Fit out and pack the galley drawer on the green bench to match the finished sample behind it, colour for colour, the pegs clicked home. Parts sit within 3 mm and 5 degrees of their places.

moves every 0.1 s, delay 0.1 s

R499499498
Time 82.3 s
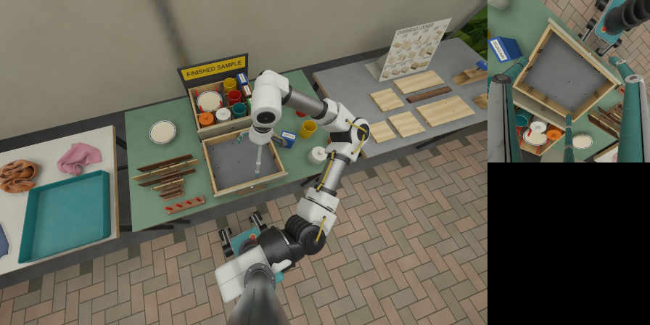C569 R512658327500600500410500457175t500404700i583548700m417548700e591625330

hold
R499500499
Re505500498
R500500499
Re507494495
Re508493494
Re509490493
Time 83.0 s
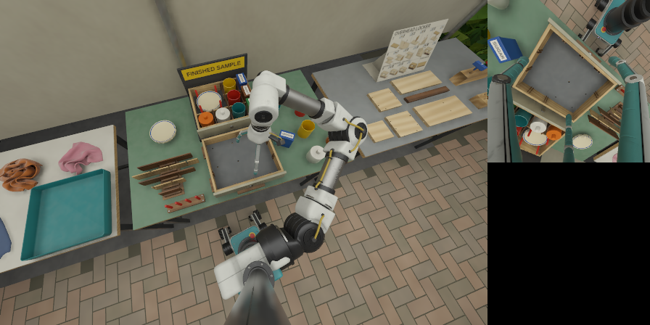C569 R511662331500600500410500457175t500404700i583548700m417548700e590628333

R499500498e509490493
Re509487492
Re510487492
Re509486492
Re509486493
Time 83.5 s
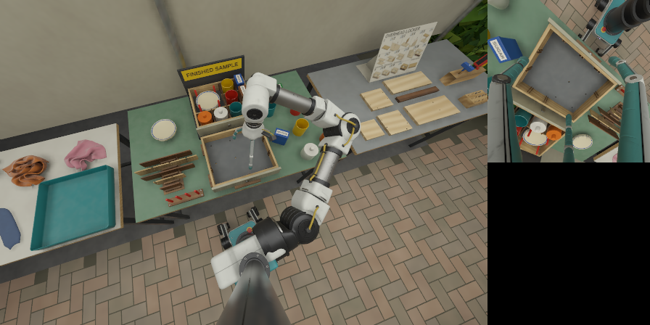C569 R506671340500600500410500457175t500404700i583548700m417548700e588631339

Re510484492
Re509482492
Re510482492
Re509481492
Re509481493
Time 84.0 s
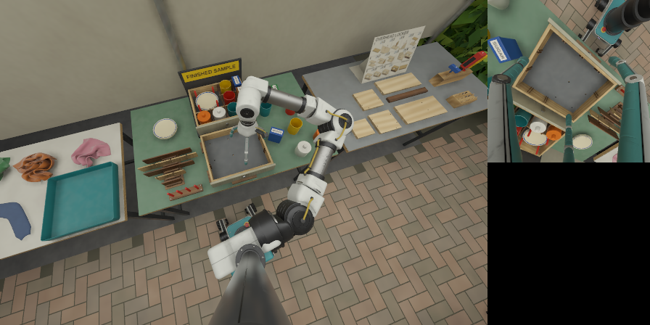C569 R501684351500600500410500457175t500404700i583548700m417548700e586635347

Re509481493
R500499498e509481493
Re507482494
Re506485495
Re506485495
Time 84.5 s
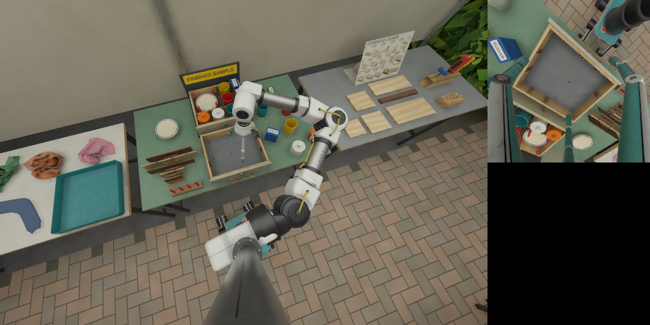C569 R498695357500600500410500457175t500404700i583548700m417548700e584640352

R499498499e506488496
Re505488497
hold
Re505492497
R500499498e505494497
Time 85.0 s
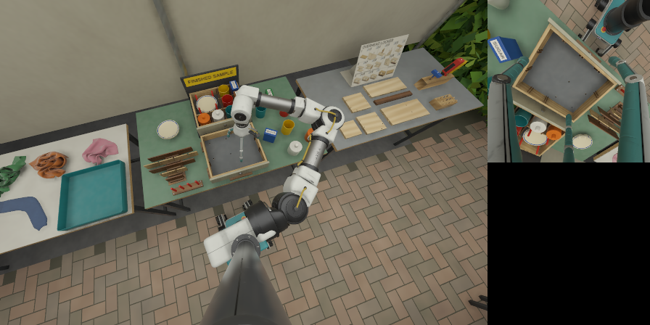C569 R496702361500600500410500457175t500404700i583548700m417548700e583642354

hold
hold
hold
hold
R492496501500493500500t500503500i498499500m502499500
R484493503500485500500t500508500i493496500m507496500
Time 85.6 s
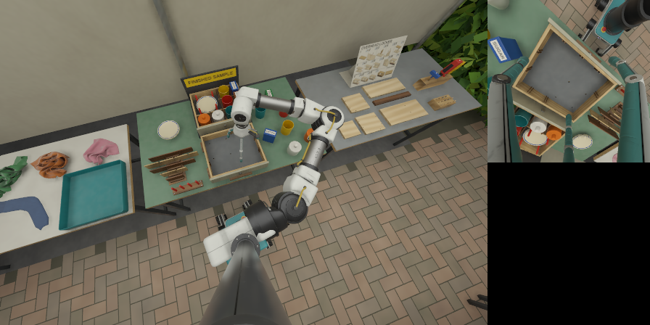C569 R496704361500600500410500456175t500404700i583548700m417548700e583642354

R470494508500480500500t500512500i490494500m510494500
R459497511500480500500t500511500i490495500m510495500
R456500513501483500500t500511500i490495500m509495500
R460502512501486500500t500511500i491495500m509495500
R473501507501491500500t500511500i491494500m509494500
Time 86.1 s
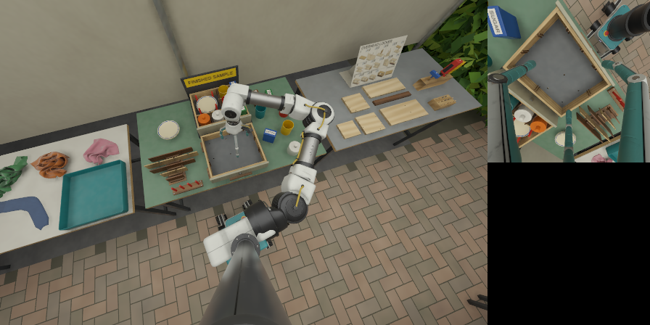C569 R485703365500600499422500438147t500420700i569540700m431540700e572641359

Rt500511500i491494500m509494500
Rt500511500i491494500m510494500
Rt500511500i490495500m510495500
Rt500511500i490495500m510495500
Rt500511500i490495500m510494500
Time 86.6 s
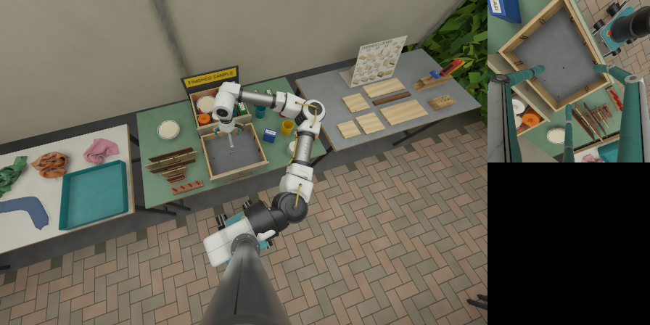C569 R479704367500600500427500432110t500439700i554531700m446531700e566641362

Rt500511500i490494500m510494500
Rt500512500i490494500m510494500
R499498498t500512500i490494500m510494500
R499497497t500512500i490494500m510494500
Rt500512500i490494500m511494500
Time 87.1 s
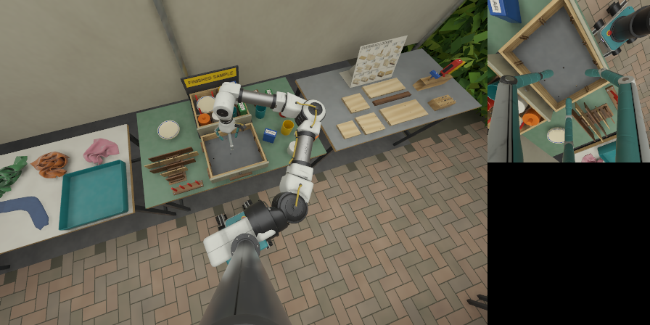C569 R479704367500600500427500432072t500459700i538522700m462522700e566641362

Rt500513500i489494500m511494500
Rt500513500i489494500m511494500
Rt500506500i489493500m510494500
Rt500505500i495497500m505497500
Rt500502499i499499499m502499499
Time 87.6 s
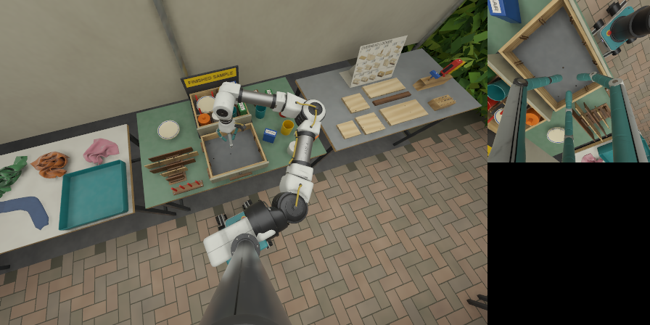C569 R478703367500600500427500432033t500478700i520512700m480512700e566641362

Rt500507498i494496498m507496498 B501503504
Rt500501500i498499500m502499500 B504514516
R498499499t500499501 B507530533
Rt500497501 B510544548
B511550554
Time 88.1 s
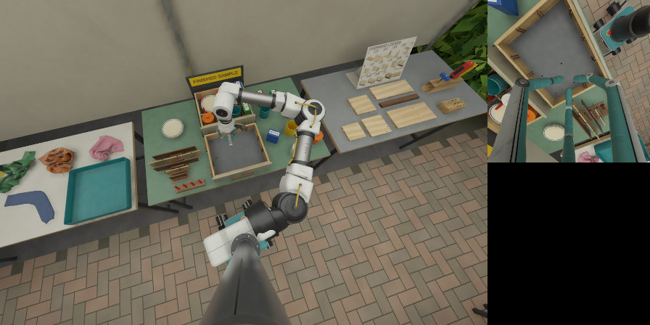C569 R475703366499600500427499432023t500482699i516509699m484509699e560640360

B511547551
B509535539
B505516521
hold
hold
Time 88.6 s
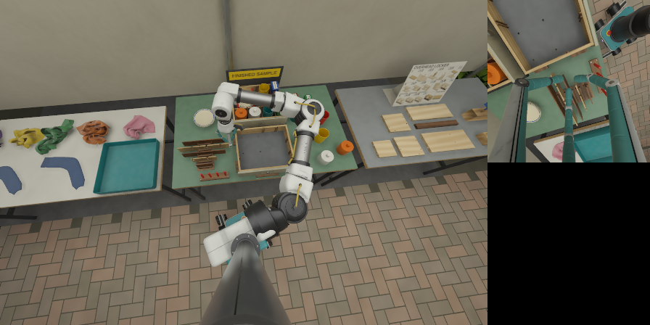C569 R481703367502600501427502431025t500481700i516510699m484510700e572641364

hold
hold
hold
hold
hold
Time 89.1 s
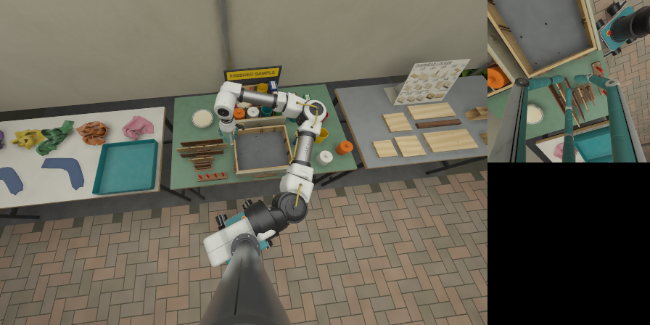C569 R478704367500600500427500432025t500481700i516510699m484509700e565641361

hold
hold
hold
R491506501500496500500 B500500500
R480513504500491500500
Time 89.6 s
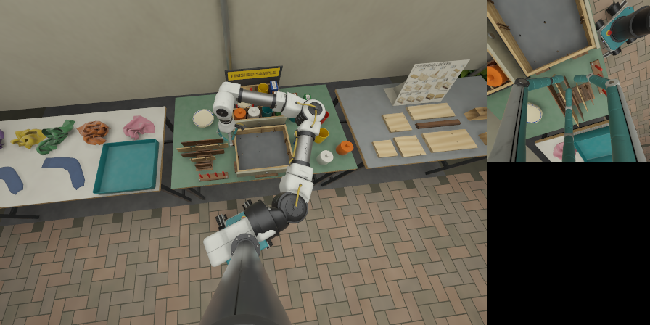C569 R479703367500600500427500432025t500481700i516510699m484509700e566641362

R466522508500485500500
R457528512500481500500
R451533513500478500500
R448537514501477500500
R447538514501476500500
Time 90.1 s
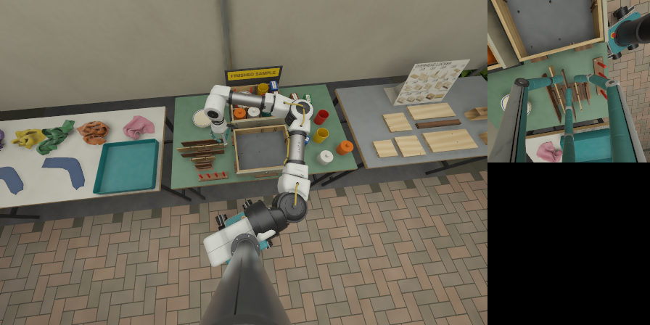C569 R464714371501600499444500417025t500481700i516510699m484509700e549646366

R448538515501476501500
R448537515501476501500
R448537516501477501500
R448538516501478501500
R450540516501479501500
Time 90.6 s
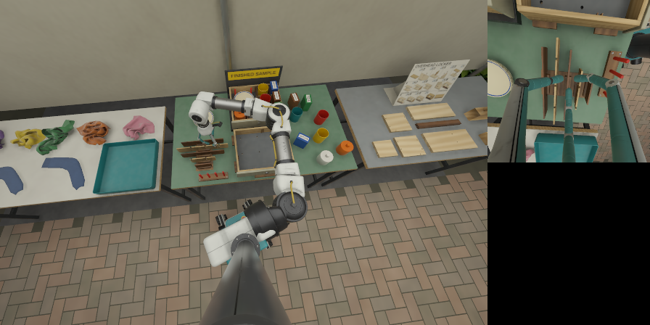C569 R446728378501600499472500404025t500481700i516510699m484509700e533652367

R455541514501479501500
R461540511501479501500
R472535508501481501500
R483529504501484501500
R492519501501489500500
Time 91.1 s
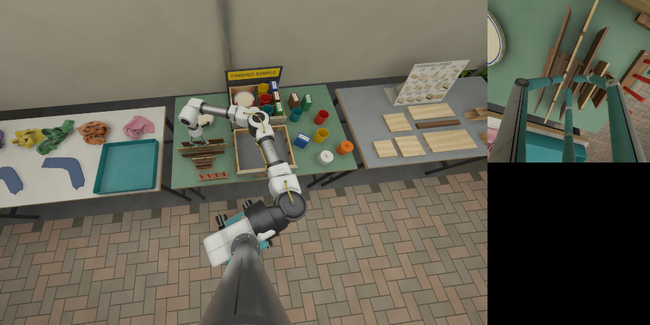C569 R429744384501600499501499400025t500481700i516510699m484509700e514661363

hold
hold
hold
hold
hold
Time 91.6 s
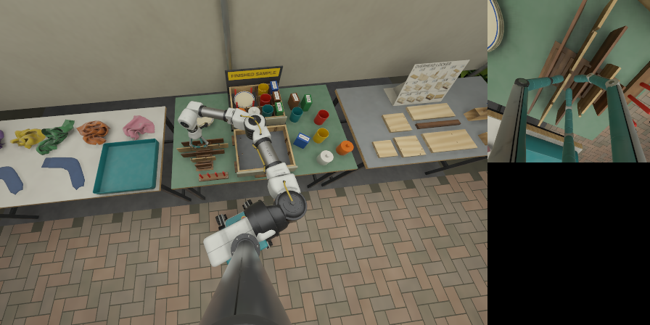C569 R427749384501600500510500401025t500481700i516510699m484509700e512663362

R499506499
R498513500
R498519499
R499519499t500503500i498499500m502498500
R499514499t500505500i496497500m504497500
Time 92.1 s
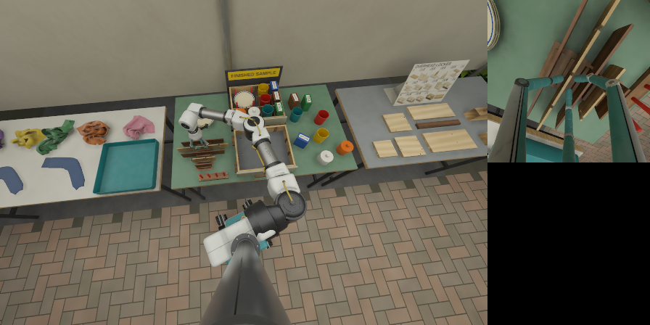C569 R426754385501600500510500401025t500481700i516510700m484509700e511665362

R500508499t500505500i496497500m504497500
R500504499t500505500i496497500m505498500
Rt500505500i496498500m505498500
Rt500503499i496498499m504498499
R500498499t500511496i486492494m513492494
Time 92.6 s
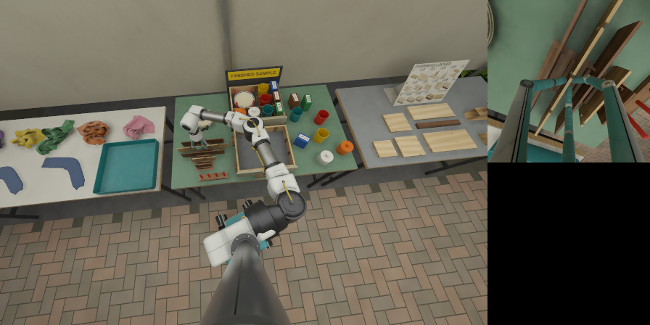C569 R426757385501600500510500401010t500489700i510506700m491506700e510667362

R500493499t500517493i478487490m521487490
R500485499t500518493i483488492
R499476499i486489493m515489493
R499469499t500516494i484490492m516489492
R499462499t500515495i485490493m515490493
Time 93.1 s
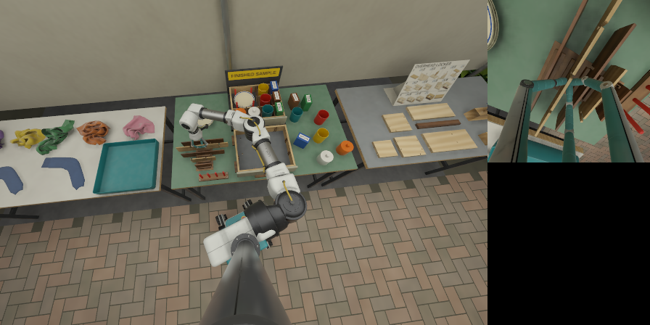C569 R426753385501600500510500401001t500490698i504504697m496504697e511666362

R500459499i486490493
R500468499500500500500t500514495m514490494
R500480499i487491494m513490494
Rt500513495i488491494m513491494
Rt500512496i489491495m512491495
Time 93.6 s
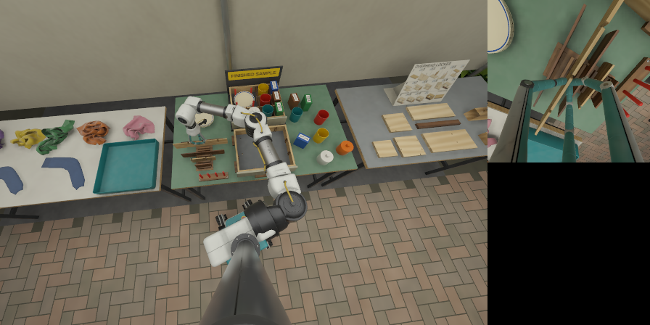C569 R426741385500600500510500401002t500491699i504504697m496504698e512659363

Ri489492495
Rm511492495
R500492498t500511496i490492495m510492495
R501479497t500510496i491493495m509493495
R509465496i491493496
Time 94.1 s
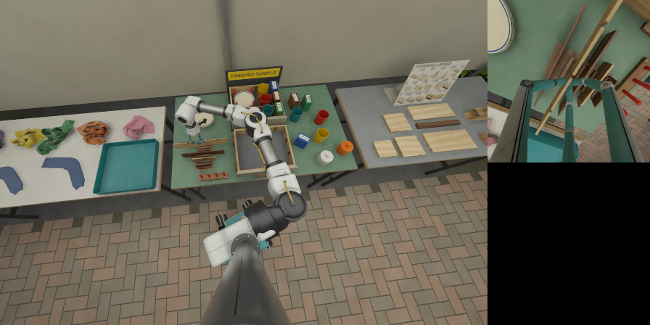C569 R426740385500600500510500401002t500490699i505504698m496504698e512659363

R522453494501500500500t500510497m509493496
R538455492t500512496i489492495m511492495
R553464490i488491494m512491494
R563479489e565488508
R569490488500500500500i489492495m511492495e570494505
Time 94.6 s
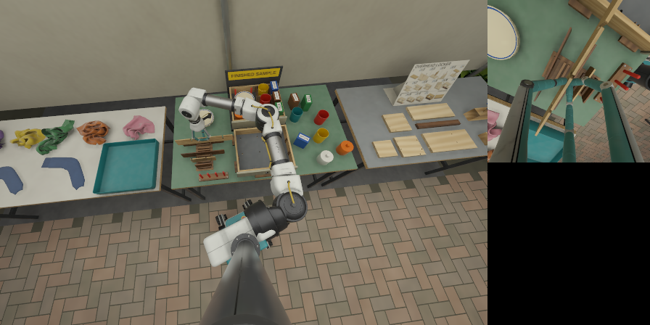C569 R439724383500600501510501401002t500490699i505504698m496504698e524651366

R572497487e574495500
R573499486e573501496
R573500486500501499500e574500491
R572501486
R571501487
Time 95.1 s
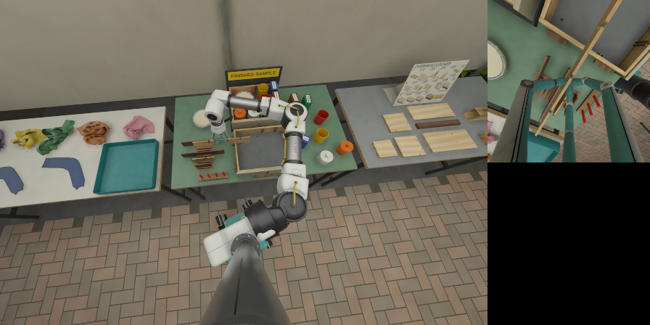C569 R467724378499600502510502401002t500490699i505504698m496505698e553650366

R571500486500500499500
R571499486
R572499487t500511496i490492495m510492495
R572499488
R572499488500500500500
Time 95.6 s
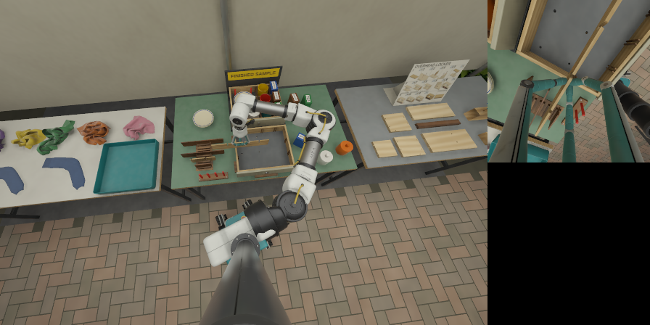C569 R496724373499600503510503401002t500490699i505504698m496504698e581651357

R571500487
R570504487
R564513488501500499500
R554525490
R539532492
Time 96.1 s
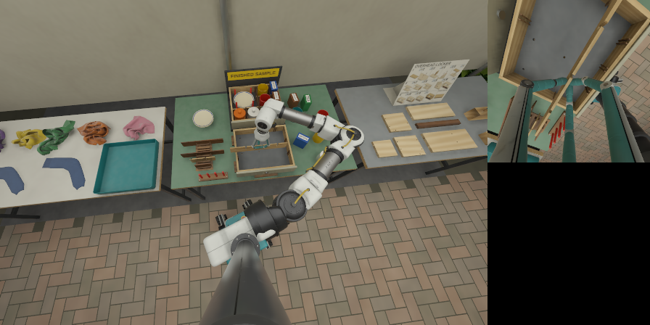C569 R523727369499600504510504401002t500490699i505504698m496504698e605652338

R524533495
R511526497
hold
hold
hold
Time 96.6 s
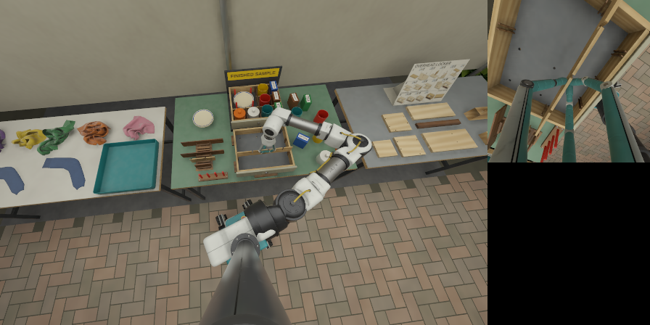C569 R532738367500600504510504401002t500490699i505504698m496504698e612655330

hold
R499500500501500500500
R499502501502500501500
R499504501
R499505500
R499506499501500500500
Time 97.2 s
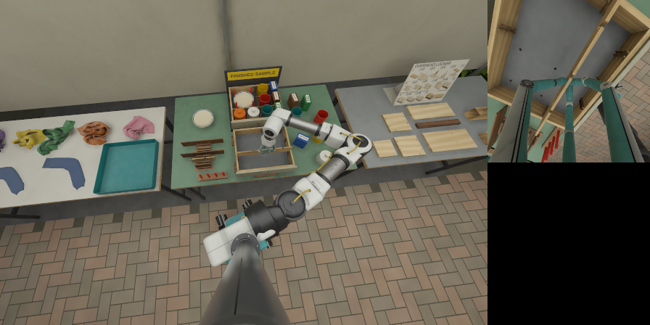C569 R532739368499600505510505401002t500490699i505504698m496504698e613655330

R499507499
R499508499
R499509499
R498507498
R496505498
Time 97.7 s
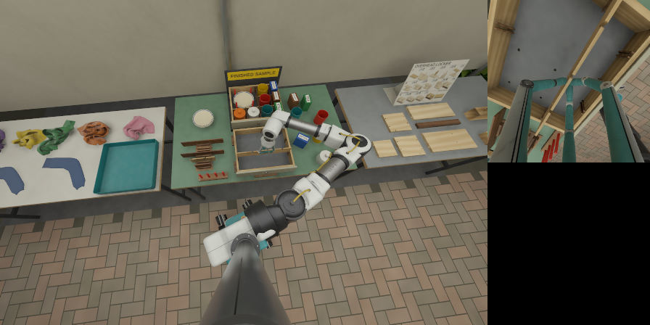C569 R531743368499600506510506401002t500490699i505504698m496504698e612656330

R496506498
R498510498
R502509499t500512496i488492495
R505507500
R505508500
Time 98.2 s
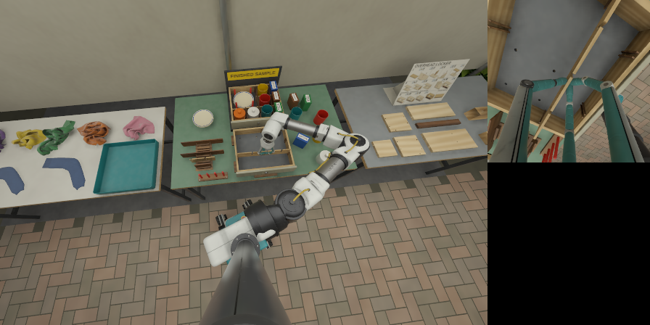C569 R531746368499600506509506401002t500490699i505504698m496504697e611656331

R504513499
R501517499
R499519499i490492496m510492496
R498517499
R498514499
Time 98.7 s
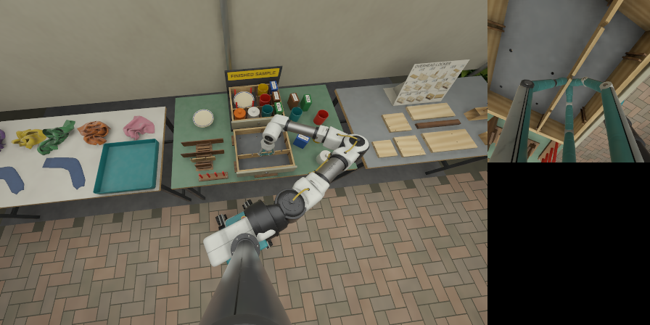C569 R532752369499600506510506401002t500491699i504505698m495505698e612657331

R498508499t500510497i492493496m509493496
Rt500509497i493494496m508493497
Rt500508497m506494497
Rt500507497i494494497m505494497
hold
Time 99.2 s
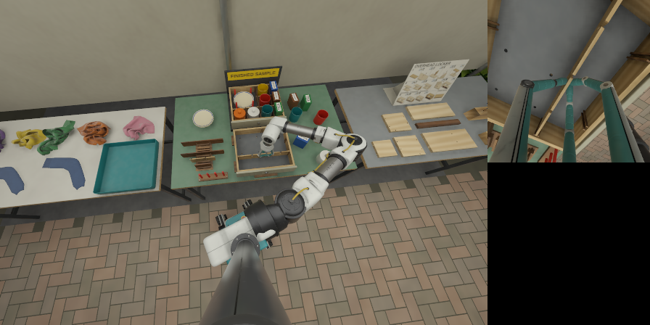C569 R532756369499600506510506401002t500491699i505505698m495505698e611658332

Rt500508497i492493496m507493497
Rt500504499i496497498m503497499
Rt500500501i500501500m500500501
R498499499t500499500i501501500m499500500
R498498499t500499500i501500500m499500500
R498490498t500498499i502500500m498501499
R498476498t500497500i502501500m497501500
R487466497t500496500i504502500m495502500
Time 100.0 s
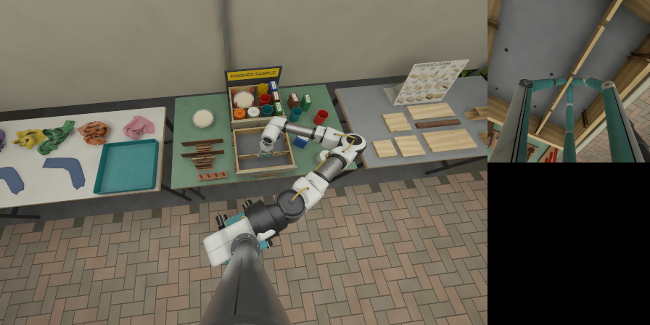C569 R531754368499600506510506401008t500488699i507507698m493507698e611658332

R468465496499500500500t500495501i507503501m492503501e484492519
R448472494t500495501i507502501m493502501
R435482495i505501501m495501501
R430490494499500499500
R429496494i502500500
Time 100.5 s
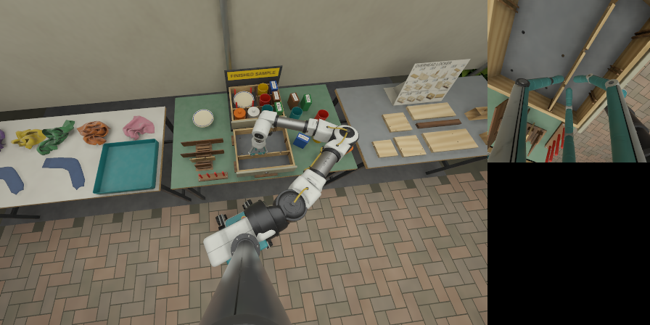C569 R515743367499600505510505401024t500481700i515509699m484509699e603655340

R428498494499500500500m499500500
R427499494499500500500e435502537
R427499493
R427500493499500500500
R427500493
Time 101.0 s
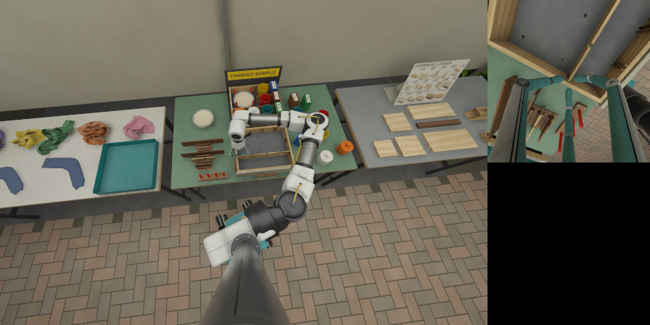C569 R487742365500600503510503401025t500481700i517509699m483510699e577656358

R427499495
R426499495499500501500
R427500494
R427501494
R427500494500500500500e431502501
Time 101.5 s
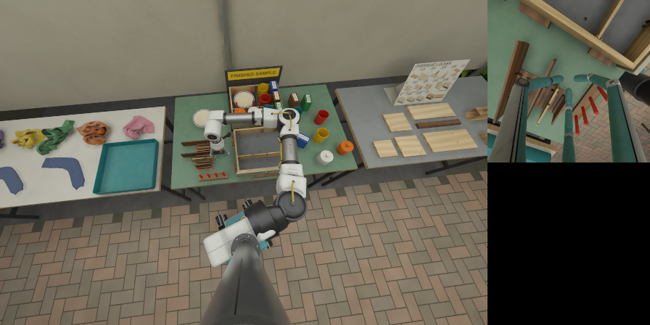C569 R458743364500600501510501400025t500481700i517509699m483510699e548659366

R428502494500500500500
R432505494
R444511494
R461517496500500501500
R479517497
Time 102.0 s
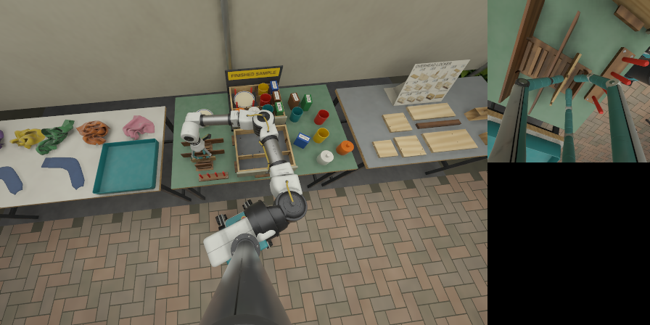C569 R431746362501600501510500400025t500481700i517509699m483510699e518661364

R491512499
hold
hold
hold
R500506499500499500500
R501513499
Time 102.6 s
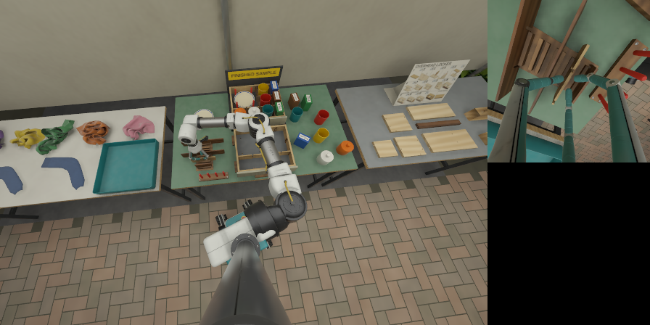C569 R428749362500600500510500400025t500481700i517509699m483510699e516663364

R501519499
R500519499t500503500i498499500m502499500
R500514499t500506500i493497500m507496500
R500508499i492496500m504498500
Rt500506500i496498500m504498500
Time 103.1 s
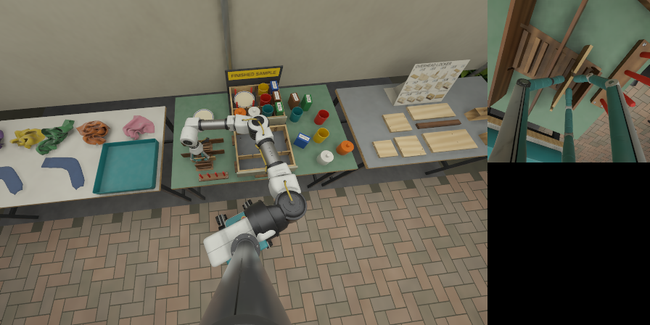C569 R429756362500600500510500401019t500484700i514508699m486508699e516666363

R500501498t500502500m501499500
Rt500509497i491495496m511494496
R500499498t500517493i480488491m522487491
R500493499t500521491i476485488m525485488
R500486500t500519492i481487490m519487490
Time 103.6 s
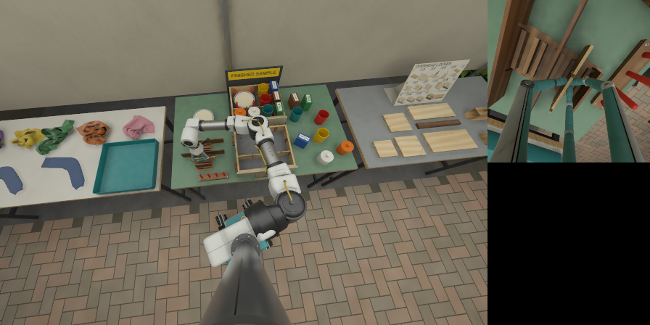C569 R429757362500600500510500401002t500491699i505505697m495505698e516667363

R499476500t500517494i483488492m517488492
R498469500t500516494i484489492m516488492
R499461499t500515494i485489493m515489492
R499458499t500514495i486490494m514489493
R500467499i487490494m514490493
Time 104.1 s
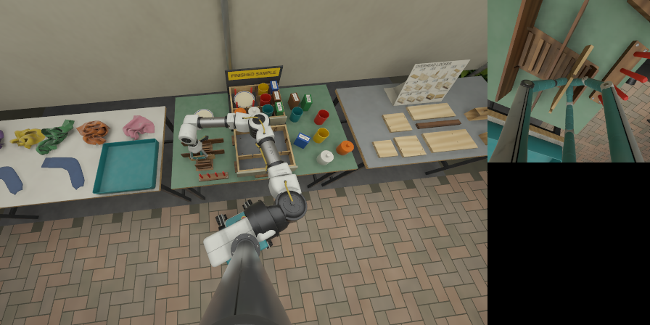C569 R429748363500600500511500401001t500491698i504505697m496505698e517663364

R500480498m513490494
Rt500513495
Ri488491494m512491494
Rt500512496i488491495
Ri489491495
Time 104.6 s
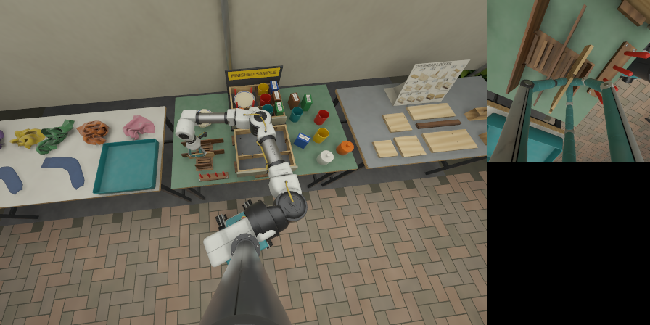C569 R429740363500600500510500401002t500491698i504505697m496505698e517659364

R502494499
R508485501
R521478504t500512496i489492495m511492495
R538478509t500511496i490492495m510492495
R554484513
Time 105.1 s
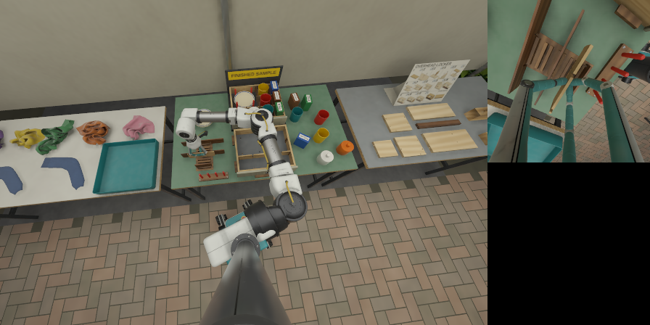C569 R431737363500600500511500401002t500491699i505505698m496505698e520657365

R564492516
R568496517
R568497517e568497498
R568496517500500499500e565495495
R568496516e565495491
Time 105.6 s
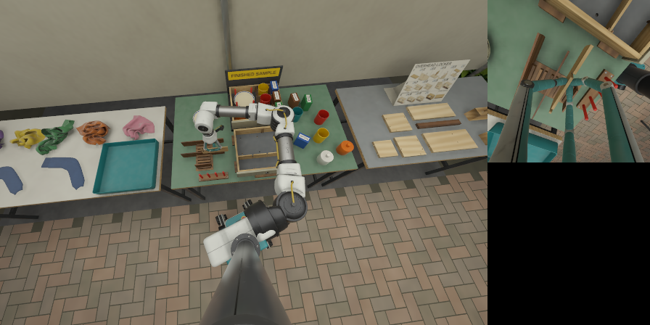C569 R455733370499600501510501401002t500491699i505505698m496505698e544655366

R568498516e564497488
R568498517501500499500
R569498518
R569497518
R569497517
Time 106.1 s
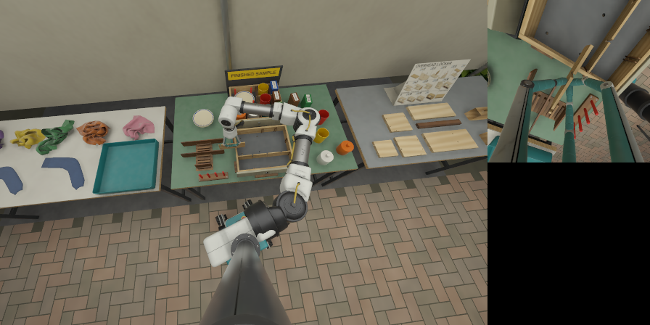C569 R482732377500600502510502401002t500491699i505505698m496505698e570653361

R570497517
R569497517
R569497517e553497466
R568497515
R568497515501500499500
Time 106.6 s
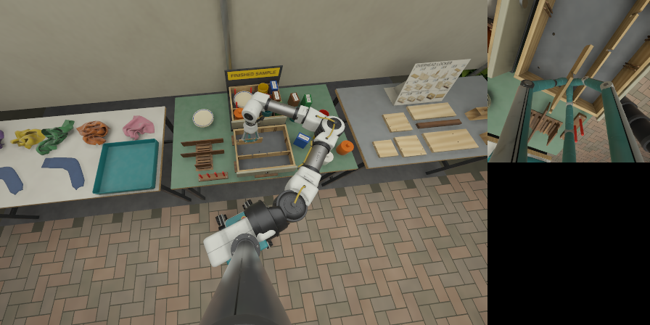C569 R510732384500600502510501401002t500491699i505505698m496505698e592653349

R568498515
R568499516
R567502517
R564506516
R553512513
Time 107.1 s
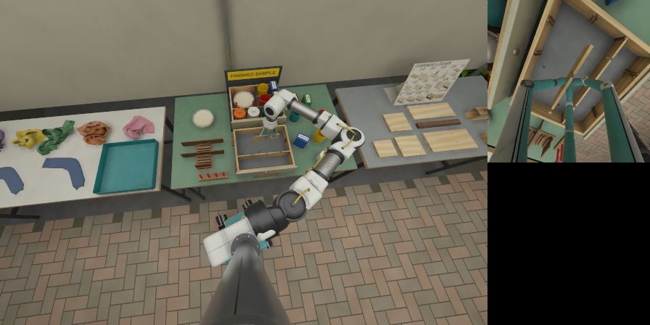C569 R538732391500600502511502401002t500491699i505505698m496505698e608654336

R538517508
R521516504
R509510501
hold
R500500499501500500500
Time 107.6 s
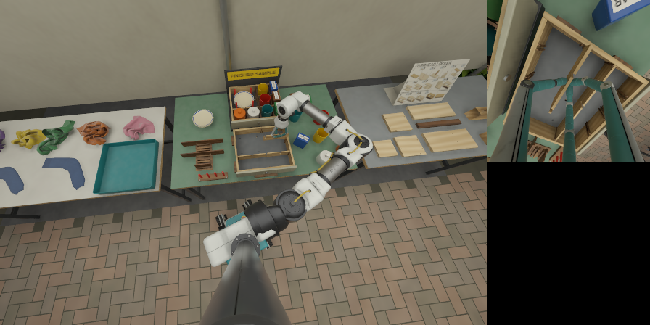C569 R552738395501600502511502401002t500491699i505505698m496505698e613654329

hold
hold
R499501499501501500500
R499503500502501500500
R499507500
